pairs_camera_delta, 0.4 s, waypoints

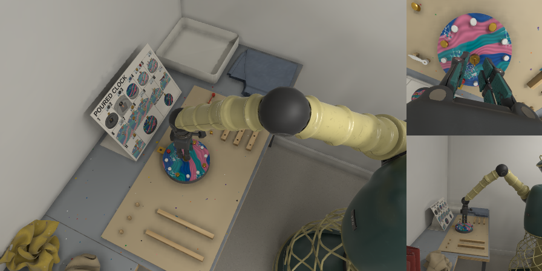R -73 64 1393, 2 51 86, -22 84 -49, 31. Base. Camera 1336, -1 -51 -86

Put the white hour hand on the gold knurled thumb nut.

position x=-9 y=-48 z=+10 rotation rx=-0.2 ry=-11.8 rz=-20.1 | base forward=+0 left=+0 turn_left=+0.0
